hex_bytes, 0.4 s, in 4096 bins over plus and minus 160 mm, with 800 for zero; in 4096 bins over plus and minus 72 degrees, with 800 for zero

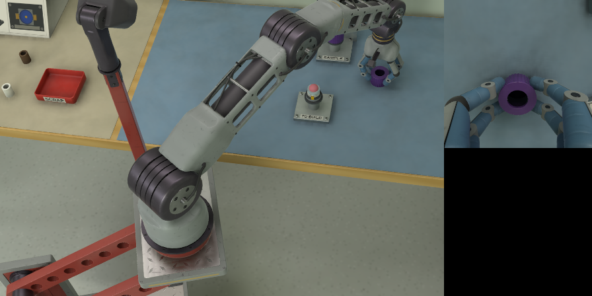R 274 1554 1378, 0 100 0, -89 0 46, 33, tips 19 -25 146, 18 24 146, -18 23 146, -18 -24 146. Base. Camera 2412, -9 80 59, 99 11 0

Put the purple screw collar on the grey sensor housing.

9218E366C7FF803711DBF7FA79782180089183D80089183B80077F83D800800800
